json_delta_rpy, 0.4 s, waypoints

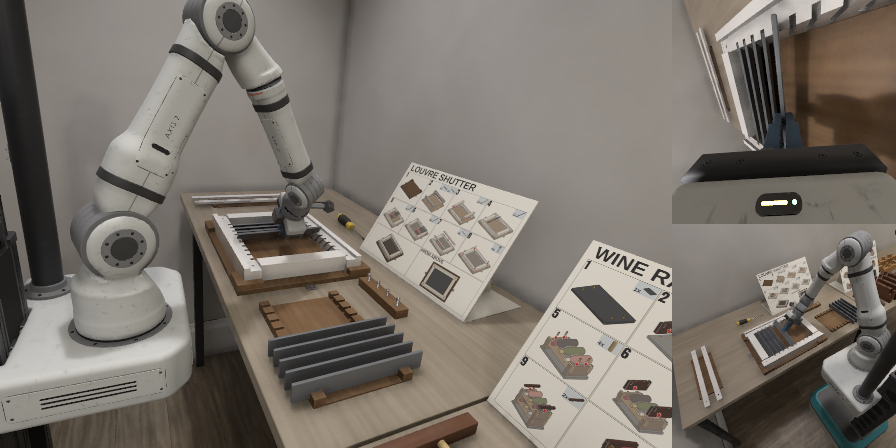R 439 270 68, 1 71 -71, 3 -71 -71, 5. Base. Camera 126 -706 445, 41 85 -32, 91 -41 9

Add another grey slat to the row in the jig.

{"arm": {"position": {"x": 0.1, "y": 2.9, "z": -3.5}, "rotation": {"roll": -0.5, "pitch": 0.4, "yaw": 1.1}, "grip": 0.00}, "base": {"forward": 0.1, "left": 0.0, "turn_left": 0.0}}
